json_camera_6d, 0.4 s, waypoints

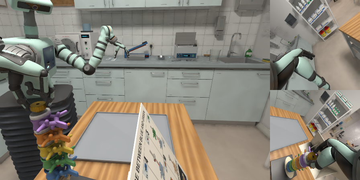R -204 29 322, 1 93 37, 97 -11 23, 14, tips 13 21 105, 13 58 105, 5 37 54. L -100 -247 1146, 1 93 37, -98 8 -17, 81, tips 13 10 103, 18 -89 104, 3 -90 105. Base. Camera 1305, -1 -93 -37
{"right": {"position": [-0.204, 0.029, 0.322], "rotation": [-0.254, -0.355, 0.900, 0.967, -0.105, 0.232], "gripper": 0.014, "thumb": [0.013, 0.021, 0.105], "index": [0.013, 0.058, 0.105], "middle": [0.005, 0.037, 0.054]}, "left": {"position": [-0.100, -0.247, 1.146], "rotation": [0.189, 0.366, -0.911, -0.982, 0.077, -0.172], "gripper": 0.081, "thumb": [0.013, 0.010, 0.103], "index": [0.018, -0.089, 0.104], "middle": [0.003, -0.090, 0.105]}, "base": [0.000, 0.000, 0.000]}

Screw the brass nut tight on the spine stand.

{"right": {"position": [-0.204, 0.029, 0.322], "rotation": [-0.255, -0.355, 0.899, 0.967, -0.106, 0.232], "gripper": 0.021, "thumb": [0.009, 0.017, 0.105], "index": [0.017, 0.063, 0.105], "middle": [0.005, 0.038, 0.056]}, "left": {"position": [-0.100, -0.247, 1.146], "rotation": [0.189, 0.366, -0.911, -0.982, 0.077, -0.172], "gripper": 0.081, "thumb": [0.013, 0.010, 0.103], "index": [0.018, -0.089, 0.104], "middle": [0.003, -0.090, 0.105]}, "base": [0.000, 0.000, 0.000]}
